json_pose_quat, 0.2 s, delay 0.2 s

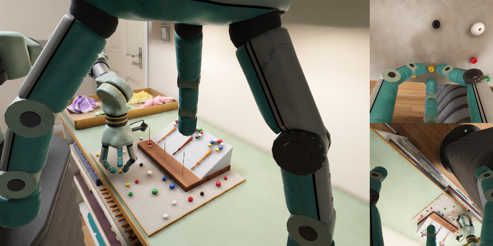R 330 -170 360, 0 0 -100, -57 82 0, 142, tips 0 -82 147, 71 41 147, -71 41 147. L 294 308 34, 0 0 -100, 82 -57 0, 21, tips 0 18 147, 16 -9 146, -16 -9 147. Base. Camera 299 -282 448, 29 87 -41, 95 -29 7
{"right": {"position": [0.330, -0.170, 0.360], "rotation": [0.001, 0.301, -0.954, -0.001], "gripper": 0.142, "thumb": [0.000, -0.082, 0.147], "index": [0.071, 0.041, 0.147], "middle": [-0.071, 0.041, 0.147]}, "left": {"position": [0.294, 0.308, 0.034], "rotation": [0.001, -0.886, -0.464, 0.002], "gripper": 0.021, "thumb": [0.000, 0.018, 0.147], "index": [0.016, -0.009, 0.146], "middle": [-0.016, -0.009, 0.147]}, "base": [0.000, 0.000, 0.000]}

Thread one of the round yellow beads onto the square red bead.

{"right": {"position": [0.330, -0.171, 0.360]}, "left": {"position": [0.295, 0.309, 0.030], "rotation": [0.001, -0.885, -0.465, 0.001], "index": [0.015, -0.009, 0.146], "middle": [-0.015, -0.009, 0.146]}}
